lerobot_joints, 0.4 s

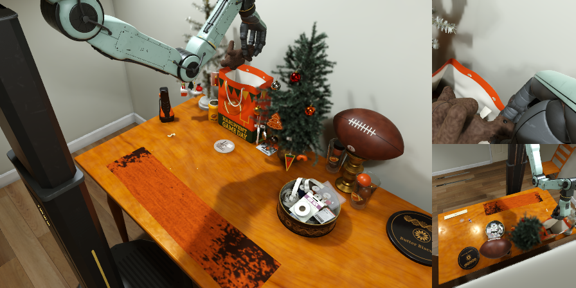R joints 2 47 86 -5 -111 -9, 739 -30 1212, -25 -13 -96, 97 2 -25, 7, tips 21 39 148, 28 67 150, 6 64 151, -16 59 146. Torso joints 792. Camera -247 -813 1759, 55 54 -64, 70 -71 0
{"j1.pos": 2.1, "j2.pos": 47.3, "j3.pos": 86.1, "j4.pos": -4.6, "j5.pos": -110.5, "j6.pos": -9.1, "grip.pos": 6, "thumb_x.pos": 20.8, "thumb_y.pos": 39.2, "thumb_z.pos": 148.3, "index_x.pos": 27.5, "index_y.pos": 66.9, "index_z.pos": 150.4, "middle_x.pos": 5.6, "middle_y.pos": 63.8, "middle_z.pos": 150.6, "ring_x.pos": -15.8, "ring_y.pos": 58.7, "ring_z.pos": 145.6, "t1.pos": 792.5}

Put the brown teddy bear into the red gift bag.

{"j1.pos": 0.5, "j2.pos": 56.3, "j3.pos": 66.6, "j4.pos": -9.7, "j5.pos": -104.0, "j6.pos": -3.3, "grip.pos": 0, "thumb_x.pos": 20.7, "thumb_y.pos": 54.1, "thumb_z.pos": 144.2, "index_x.pos": 26.8, "index_y.pos": 56.2, "index_z.pos": 146.4, "middle_x.pos": 6.0, "middle_y.pos": 56.3, "middle_z.pos": 147.0, "ring_x.pos": -15.8, "ring_y.pos": 58.6, "ring_z.pos": 145.7, "t1.pos": 792.5}
